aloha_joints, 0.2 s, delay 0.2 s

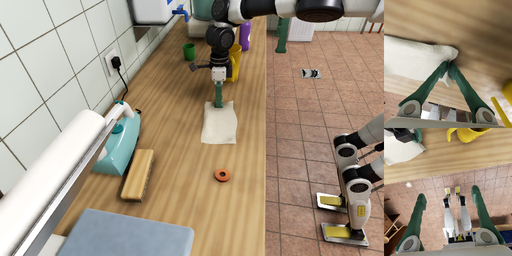R joints 153 -3 -115 94 -61 33 -172, 512 17 220, 0 0 -100, 0 -100 0, 124. L joints 118 -7 -124 35 -72 24 -37, 707 121 13, 0 7 -100, 10 -99 -7, 2. Torso joints 440. Camera 600 881 567, 21 -72 -66, -97 -22 -7
[2.067, -0.127, -2.167, 0.619, -1.255, 0.426, -0.654, 0.01, 2.670, -0.057, -2.007, 1.635, -1.059, 0.567, -3.006, 1.00, 0.440]

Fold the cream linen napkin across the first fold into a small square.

[2.118, 0.002, -2.055, 0.802, -1.249, 0.357, -0.618, 0.00, 2.671, -0.055, -2.006, 1.638, -1.059, 0.566, -3.004, 1.00, 0.440]
